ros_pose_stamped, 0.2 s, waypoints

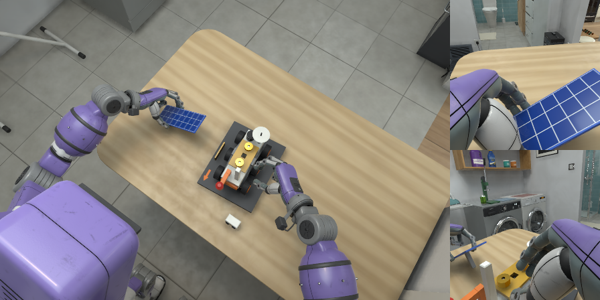R 536 -79 159, -11 68 -73, 87 42 26, 24, tips 15 27 125, 24 67 125, 6 66 125, -10 40 66. L 572 261 59, 5 -53 -85, -100 -9 0, 61, tips 16 -7 125, 24 -83 125, 6 -84 125, -10 -43 56. Base. Camera 271 -150 1058, 28 19 -94, 58 -82 0
right_pose: {position: {x: 0.5357, y: -0.0792, z: 0.1592}, orientation: {x: -0.453, y: -0.812, z: -0.289, w: 0.228}}
right_gripper: {position: 0.0241}
right_thumb: {thumb_x: 0.0151, thumb_y: 0.0274, thumb_z: 0.1249}
right_index: {index_x: 0.0237, index_y: 0.0665, index_z: 0.1251}
right_middle: {middle_x: 0.0064, middle_y: 0.0665, middle_z: 0.1250}
right_ring: {ring_x: -0.0099, ring_y: 0.0401, ring_z: 0.0665}
left_pose: {position: {x: 0.5717, y: 0.2608, z: 0.0585}, orientation: {x: 0.709, y: -0.648, z: 0.204, w: 0.188}}
left_gripper: {position: 0.0609}
left_thumb: {thumb_x: 0.0158, thumb_y: -0.0075, thumb_z: 0.1245}
left_index: {index_x: 0.0240, index_y: -0.0832, index_z: 0.1252}
left_middle: {middle_x: 0.0060, middle_y: -0.0836, middle_z: 0.1252}
left_ring: {ring_x: -0.0099, ring_y: -0.0430, ring_z: 0.0556}
base: {forward: 0.0000, left: 0.0000, turn_left: 0.000}

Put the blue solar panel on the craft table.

right_pose: {position: {x: 0.5562, y: -0.0779, z: 0.1586}, orientation: {x: -0.503, y: -0.761, z: -0.322, w: 0.252}}
right_thumb: {thumb_x: 0.0152, thumb_y: 0.0274, thumb_z: 0.1250}
right_index: {index_x: 0.0238, index_y: 0.0668, index_z: 0.1252}
right_middle: {middle_x: 0.0064, middle_y: 0.0661, middle_z: 0.1252}
right_ring: {ring_x: -0.0099, ring_y: 0.0401, ring_z: 0.0666}
left_pose: {position: {x: 0.5726, y: 0.2598, z: 0.0444}, orientation: {x: 0.708, y: -0.646, z: 0.211, w: 0.190}}
left_gripper: {position: 0.0460}
left_thumb: {thumb_x: 0.0165, thumb_y: -0.0260, thumb_z: 0.1233}
left_index: {index_x: 0.0231, index_y: -0.0750, index_z: 0.1250}
left_middle: {middle_x: 0.0064, middle_y: -0.0751, middle_z: 0.1235}
left_ring: {ring_x: -0.0098, ring_y: -0.0426, ring_z: 0.0560}
base: {forward: 0.0000, left: 0.0001, turn_left: 0.000}
